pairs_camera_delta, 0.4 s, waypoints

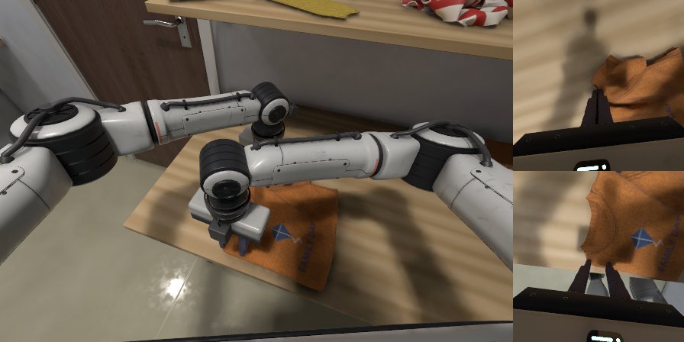R -50 163 481, -3 64 76, 93 30 -21, 36. L 29 29 612, 3 59 81, 85 41 -33, 2. Base. Head -3 52. Camera 1294, 0 -62 -78

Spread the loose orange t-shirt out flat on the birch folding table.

R: position x=+1 y=+7 z=+8 rotation rx=-0.1 ry=+0.0 rz=+0.0 | L: position x=+0 y=+2 z=+2 rotation rx=+0.2 ry=-0.2 rz=-0.2 grip=-2 | base forward=+0 left=+0 turn_left=+0.0 | head pan=+0.4 tilt=+0.1
